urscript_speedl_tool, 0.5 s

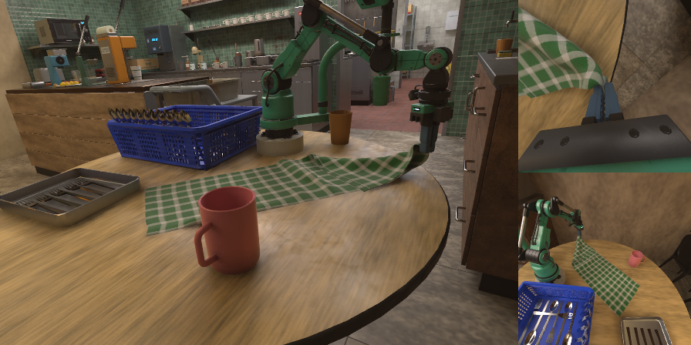R 348 213 630, 0 100 0, 96 0 29, 3. Camera 278, -3 36 93, 100 8 0

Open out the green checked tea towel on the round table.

speedl(in_tool([0.002, 0.040, 0.058, 0.00, 0.00, 0.00]), a=5)
rq_move(255)
